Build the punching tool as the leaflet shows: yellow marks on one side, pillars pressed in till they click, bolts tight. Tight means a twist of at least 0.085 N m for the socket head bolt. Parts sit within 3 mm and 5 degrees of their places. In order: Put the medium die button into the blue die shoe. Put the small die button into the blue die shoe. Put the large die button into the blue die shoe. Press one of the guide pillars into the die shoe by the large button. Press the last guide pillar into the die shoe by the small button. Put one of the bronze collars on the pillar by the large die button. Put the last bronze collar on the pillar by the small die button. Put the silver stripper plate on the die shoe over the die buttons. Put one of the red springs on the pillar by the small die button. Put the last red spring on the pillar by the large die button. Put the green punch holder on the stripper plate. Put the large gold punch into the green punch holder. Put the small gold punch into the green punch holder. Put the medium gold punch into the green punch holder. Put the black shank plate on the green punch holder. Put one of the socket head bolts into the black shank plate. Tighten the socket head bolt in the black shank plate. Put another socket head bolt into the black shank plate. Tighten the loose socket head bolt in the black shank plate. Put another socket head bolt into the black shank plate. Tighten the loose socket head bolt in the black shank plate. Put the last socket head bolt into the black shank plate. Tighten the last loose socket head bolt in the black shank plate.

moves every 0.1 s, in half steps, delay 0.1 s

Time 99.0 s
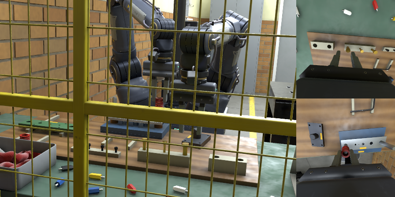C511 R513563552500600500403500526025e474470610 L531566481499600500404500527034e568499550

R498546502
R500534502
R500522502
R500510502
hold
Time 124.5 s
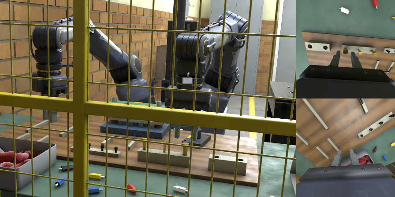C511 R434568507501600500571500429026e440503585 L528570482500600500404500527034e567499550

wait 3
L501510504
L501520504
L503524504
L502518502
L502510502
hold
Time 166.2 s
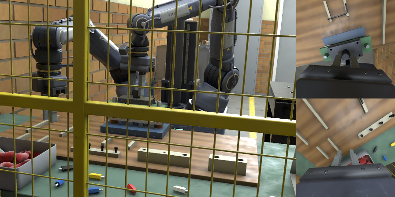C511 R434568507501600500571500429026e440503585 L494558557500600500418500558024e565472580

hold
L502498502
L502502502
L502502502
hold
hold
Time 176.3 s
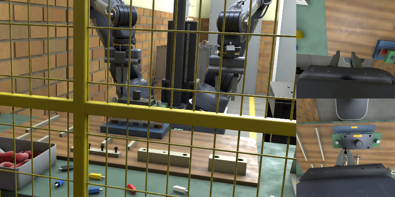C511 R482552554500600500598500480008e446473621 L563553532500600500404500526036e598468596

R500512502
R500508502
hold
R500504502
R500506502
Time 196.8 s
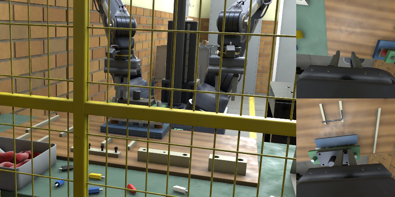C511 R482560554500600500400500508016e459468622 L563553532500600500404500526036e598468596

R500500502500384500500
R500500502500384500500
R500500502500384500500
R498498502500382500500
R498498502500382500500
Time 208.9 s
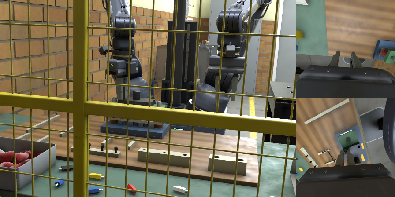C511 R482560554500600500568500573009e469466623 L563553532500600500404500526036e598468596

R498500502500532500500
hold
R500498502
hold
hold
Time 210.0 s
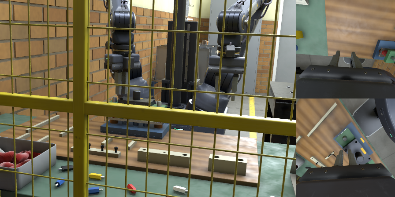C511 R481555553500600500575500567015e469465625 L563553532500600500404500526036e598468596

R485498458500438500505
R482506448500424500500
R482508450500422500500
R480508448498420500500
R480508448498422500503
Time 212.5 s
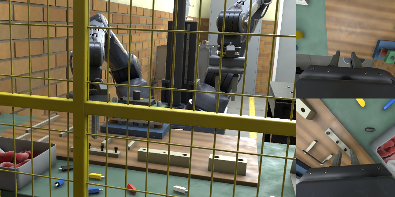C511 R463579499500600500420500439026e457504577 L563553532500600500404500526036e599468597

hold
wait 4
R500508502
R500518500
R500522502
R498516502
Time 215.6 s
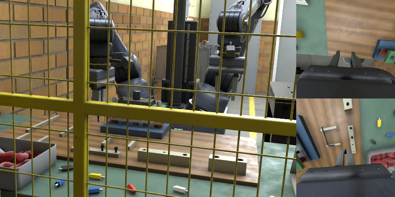C511 R471560510500600500479500402008e454491588 L563553532500600500404500526036e598467597

R547462566500422500500
R549468569502420500500
R547472570502422500500
R549474569502422500500
R547476570500422500500
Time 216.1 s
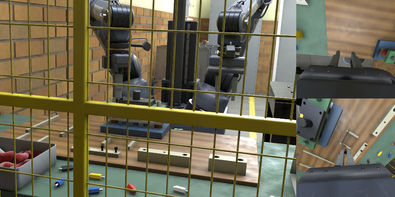C511 R481552525500600500540500408008e452483597 L563553532500600500404500526036e598467596

R549480571500422500500
R549482571500422500500
R549486571502422500500
R549490571502422500500
R551494571502422500500
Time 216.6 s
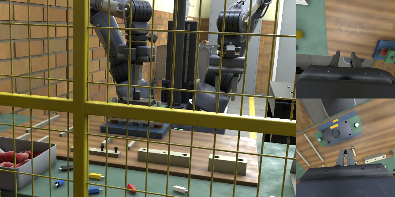C511 R494548542500600499589500455008e450478606 L563553532500600500404500526036e598467596

R551498571500422500500
R544508562500430498500
R532518548502444498500
R516520528502466500500
R508516511500484500500e495510491
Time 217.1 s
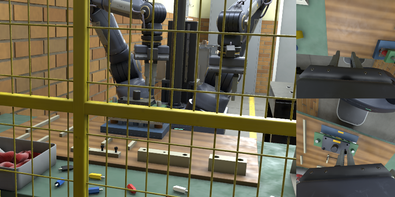C511 R506549559500600500598500520008e449476610 L563553532500600500404500526036e598467596

R503508504
hold
hold
R498500502
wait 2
R500498502
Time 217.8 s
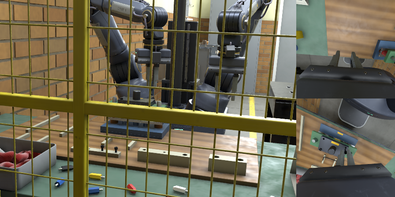C511 R506551559500600500597500524008e448477610 L563553532500600500404500526036e598468597

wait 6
R500508502
R502516502
R502518502
R500512502
R498506502
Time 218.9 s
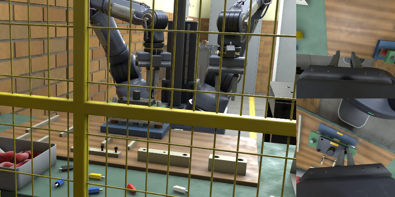C511 R507554559500600500597500524008e448478608 L563553532500600500404500526036e598468596

R498504502
R500506502
R500508502
hold
hold
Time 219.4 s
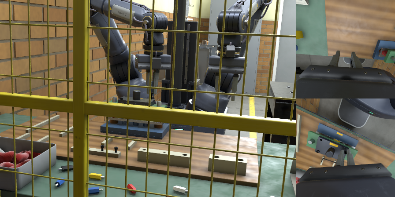C511 R507556559500600500597500524008e448478608 L563553532500600500404500526036e598468597

hold
R500504502
R500508502
R498512502
R498512502
R498512502
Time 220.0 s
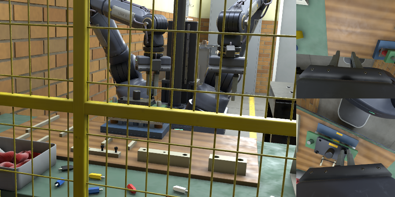C511 R506558559500600500597500524008e448479607 L563553532500600500404500526036e598468597

R500510502
hold
hold
R498500502500546500500
R498500502500592500500
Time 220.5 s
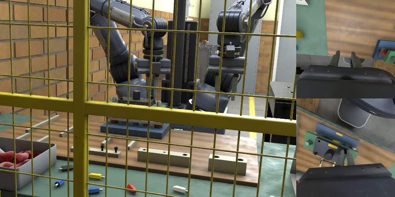C511 R506559559500600500598500522008e448478607 L563553532500600500404500526036e598468596

R500502502500616500500
R500500502500620500500
R500500502500618500500
R500500502500616500500
R500500502500616500500
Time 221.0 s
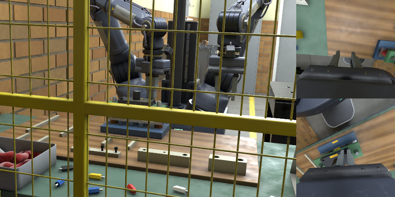C511 R506559559500600500577500436008e453474611 L563553532500600500404500526036e598468596

R500500502500618500500
R500500502500616500500
R500500502500616500500
R500500502500620500500
R500500502500616500500
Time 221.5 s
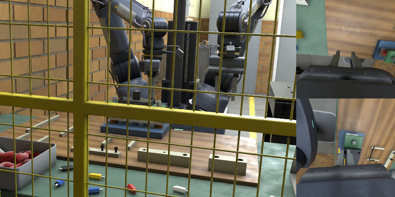C511 R506559559500600500474500403008e460470615 L563553532500600500404500526036e598468596

R500500502500616500500
R500500502500616500500
R500500502500618500500
R500500502500616500500
R500500502500616498500
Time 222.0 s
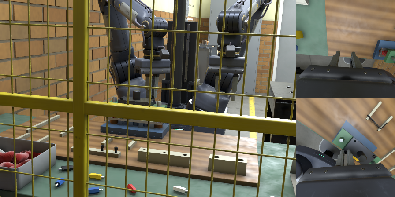C511 R506559559500600500404500474008e465468617 L563553532500600500404500526036e598468596

R500500500498616498500
R500500500500616500500
R500500500500618500500
R500500502500618500500
R500500502498618500500
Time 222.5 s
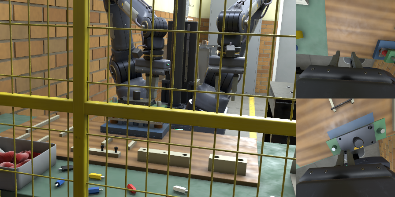C511 R506560559500600500428500569008e470467620 L563553532500600500404500526036e598468596

R498500502498616500500
R498500502500616500500
R498500502500616500500
R498500502500612500514
R498500502500572500507
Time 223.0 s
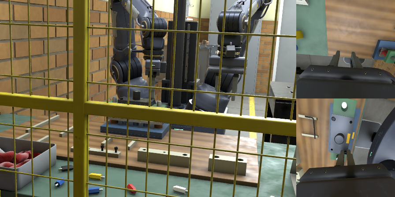C511 R507560559500600500512500599008e475465622 L563553532500600500404500526036e598468596

R498500502500528500500
hold
R500498502
hold
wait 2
R498500502500454500500
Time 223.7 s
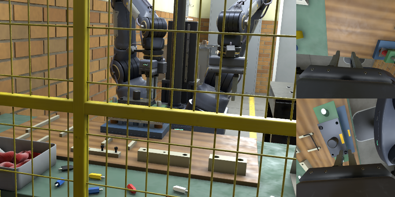C511 R507560559500600500543500590015e477465623 L563553532500600500404500526036e598468596

R498500502500408500500
R498498502500384500500
R500498502498382500500
R500498502498382500500
R500500502500384500500
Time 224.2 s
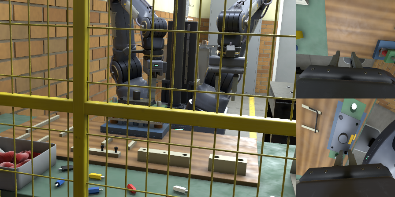C511 R507560559500600500464500593015e472466621 L563553532500600500404500526036e598468596

R498500502500382500500
R500498502500384500500
R500498502500382500500
R500498502500382500500
R498500502500384500500
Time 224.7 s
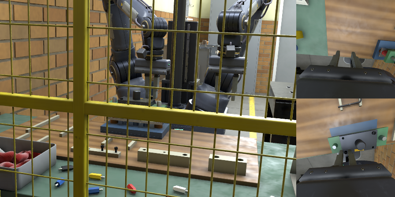C511 R507560559500600500401500515015e466468618 L563553532500600500404500526036e598468597

R498500502500384500500
R500500502500384500500
R500498502500382500500
R500498502498384500500
R498498502498382500500
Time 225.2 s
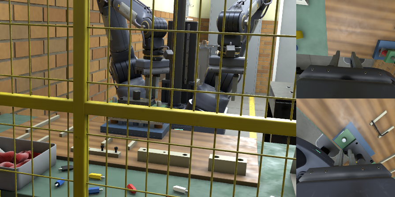C511 R506560559500600500436500423015e461470615 L563553532500600500404500526036e598468596

R498500502500380500500
R500500502500380502500
R500500502500382500500
R501498504500382500500
R499498504500382500500e473516482
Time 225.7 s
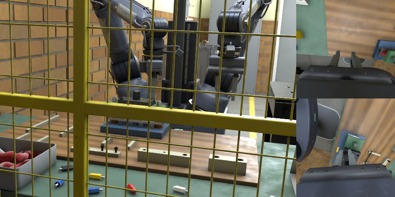C511 R506560559500600500534500406015e456473612 L563553532500600500404500526036e598468596

R500500502498384500500
R498500502500384500500
R500500502500382500500
R500498502500382500500
R500500502500390500500
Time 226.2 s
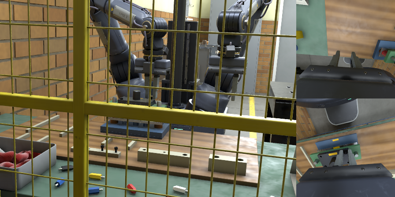C511 R507560559500600500598500482015e450477608 L563553532500600500404500526036e598468596

R498498502500430500500
hold
R500498502
R500500502500500500485
hold
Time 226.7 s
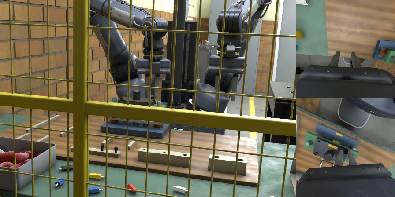C511 R506560559500600500597500523015e448479606 L563553532500600500404500526036e598468596

hold
hold
hold
hold
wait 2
R500498502498546500500
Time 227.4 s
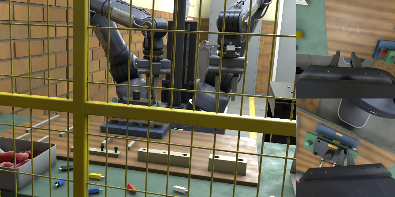C511 R506560559500600500597500523008e448479606 L563553532500600500404500526036e598468596

R500498502498592500500
R500498502500616500500
R500498502500618500500
R500498502500616500500
R500498502500618500500
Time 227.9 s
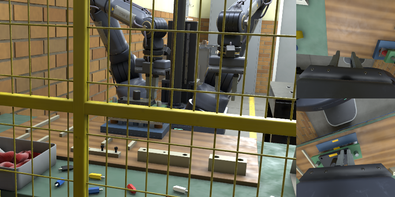C511 R506560559500600500578500437008e453474610 L563553532500600500404500526036e598468596

R500498502500618500500
R500498502498618500500
R500498502498616500500
R500498502500616500500
R500498502500618500500
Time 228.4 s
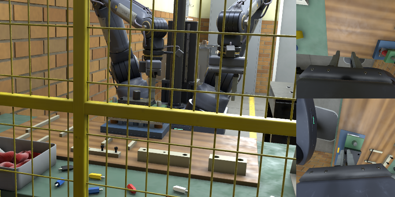C511 R506560559500600500485500401008e459471614 L563553532500600500404500526036e598468596

R500498502500620500500
R500498502500618500500
R500498502500618498500
R500498502500616500500
R500498502500618500500
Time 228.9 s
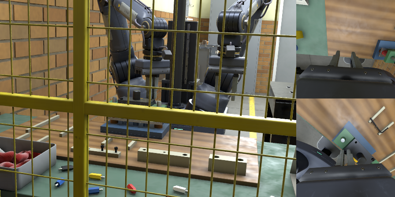C511 R506560559500600500407500463008e464468617 L563553532500600500404500526036e598468596

R500498502500616500500
R500498502498618500500
R500498502498618500500
R500498502500618500500
R500498502500618500500
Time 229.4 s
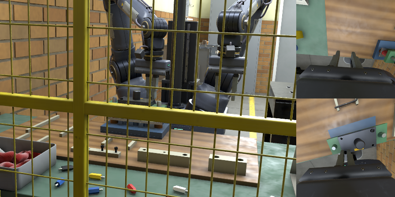C511 R506560559500600500415500553008e468467619 L563553532500600500404500526036e598468596

R500498502500616500500
R500498502498618500500
R500498502500618500500
R500498502500618500500
R500498502500608500514
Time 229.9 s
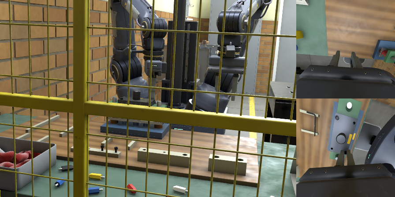C511 R506560559500600500513500599008e475465622 L563553532500600500404500526036e598468596

R500498502498570500507
hold
hold
hold
R498500502500500500500
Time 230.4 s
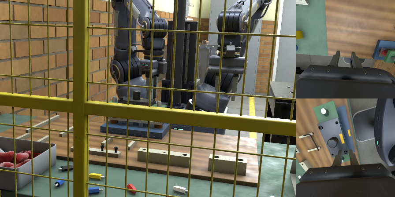C511 R507560559500600500543500590018e477465623 L563553532500600500404500526036e598468596

hold
hold
hold
R498498502500454500500
R498498502500408500500
R498498502500384500500
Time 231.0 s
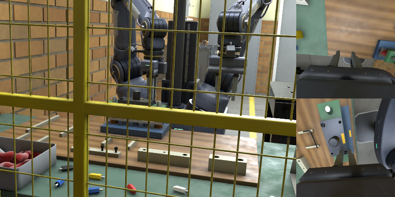C511 R506560559500600500515500599015e475465622 L563553532500600500404500526036e598468596

R500500502500382500500
R500500502500382500500
R500498502500382500500
R498498502500384500500
R498498502500384500500
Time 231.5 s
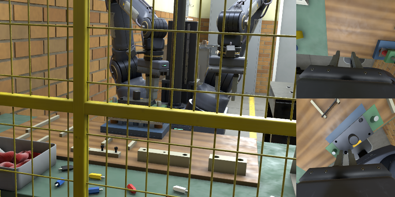C511 R506560559500600500421500562015e470467619 L563553532500600500404500526036e598468596

R500500502500384500500
R500498502500380500500
R500500502500384500500
R498498502500384500500
R498500502500380500500
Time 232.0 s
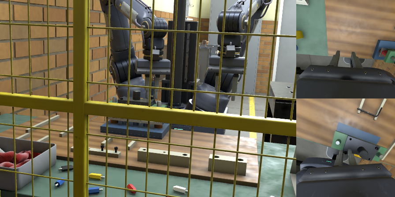C511 R506560559500600500406500465015e464468617 L563553532500600500404500526036e598468596

R500498502500382500500
R500500502500384500500
R500498502500384500500
R498500502500382500500
R500500502498384500500
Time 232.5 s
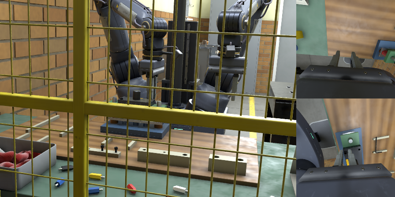C511 R506560559500600500483500401015e459471614 L563553532500600500404500526036e598468596

R501500504498384500500e473516484
R501498504500382500500
R498498502500384500500
R500498500500380500500
R498500502500384500500
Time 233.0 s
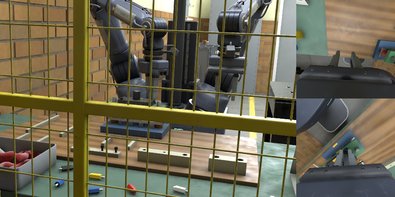C511 R506560559500600500576500435015e453475610 L563553532500600500404500526036e598468596

R500500502500384500500
R500500502500382500500
R500498502498390500500
R498498502498428500500
R499500504500470500500
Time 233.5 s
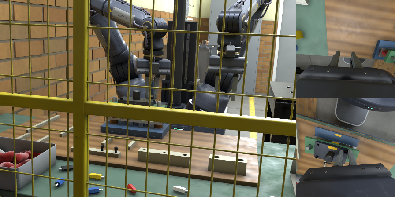C511 R507560559500600500598500518015e448478607 L563553532500600500404500526036e598468596

hold
R500498502500500500485
hold
hold
hold
hold
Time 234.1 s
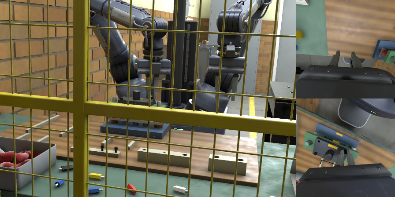C511 R506560559500600500597500524008e448479606 L563553532500600500404500526036e598468596

hold
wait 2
R500500502500546500500
R500500502500592500500
R500500502500614500500
R500500502500616500500
